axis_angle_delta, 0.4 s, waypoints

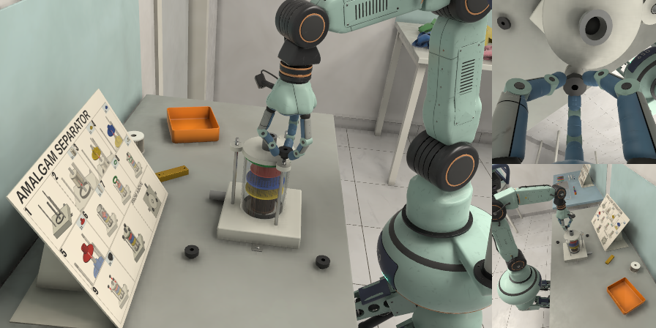R 351 118 223, 0 0 -100, -99 -15 0, 23, tips 0 -19 146, 18 10 146, -16 10 146. Base. Camera 494 969 685, -7 -86 -51, -100 4 7

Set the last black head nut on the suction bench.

position: 3.3 3.7 3.0; rotation: -0.02 0.01 -1.00 14.7; gripper: 0.8; thumb: 0.0 0.5 -0.2; index: -0.9 -0.5 -0.4; middle: 0.8 -0.3 -0.3
base: 0.0 0.0 0.0
